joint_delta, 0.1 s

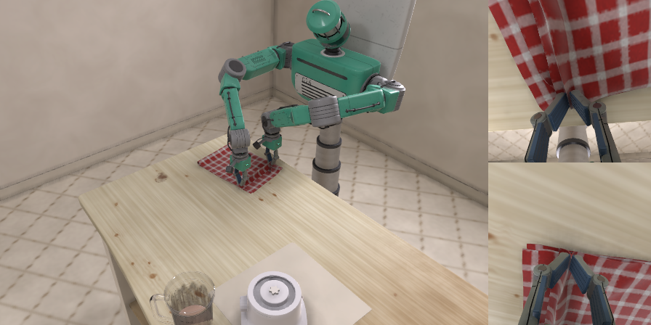R joints 96 -1 59 68 -71 -64 55, 556 4 934, 0 0 -100, 13 -99 0, 3. L joints 101 2 62 106 -86 -60 107, 363 -21 940, 0 0 -100, 12 -99 0, 5. Torso joints 417. Base. Camera 1409 1129 2040, -50 -64 -58, -78 62 -2

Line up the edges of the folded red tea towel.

R501500500501501499500497 L504501502501506498498495 B500500500
